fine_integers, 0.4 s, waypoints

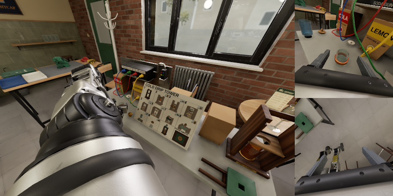R 325 -301 325, 0 0 -100, 0 -100 0, 110. L 201 714 85, 34 89 -31, 93 -36 0, 85. Base. Head 60 35. Camera 84 76 588, 41 71 -58, 87 -50 0
32509,-30125,32499,-31415,-13,-6,11000,20070,71407,8527,-17393,-11956,-12700,8531,0,0,0,10504,6183

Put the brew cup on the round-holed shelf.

32536,-30090,32483,-31416,-13,-4,11000,21630,75643,5353,-17446,-11989,-12640,8531,-1,-1,2,10488,6184
